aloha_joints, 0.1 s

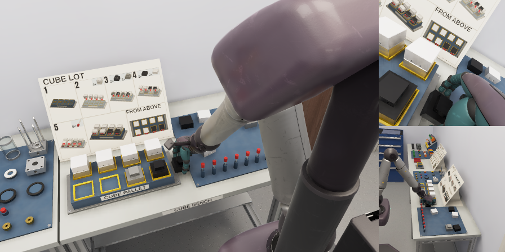R joints -31 24 -13 123 -18 -5 42, 489 163 827, 0 18 -98, 100 1 0, 64, tips 15 7 125, 24 86 125, 6 87 125, -10 40 66, -21 40 59. Torso joints 585. Base. Camera -199 336 1602, 72 -22 -65, -31 -95 -2
[-0.535, 0.424, -0.232, 2.150, -0.308, -0.096, 0.725, 0.67, 0.015, 0.007, 0.125, 0.024, 0.086, 0.125, 0.006, 0.087, 0.125, -0.010, 0.040, 0.066, -0.021, 0.040, 0.059, 0.585, 0.000, 0.000, 0.000]

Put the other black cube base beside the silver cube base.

[-0.539, 0.426, -0.235, 2.150, -0.306, -0.098, 0.725, 0.60, 0.015, 0.012, 0.125, 0.024, 0.081, 0.125, 0.006, 0.081, 0.125, -0.010, 0.040, 0.065, -0.021, 0.040, 0.059, 0.586, 0.000, 0.000, 0.000]
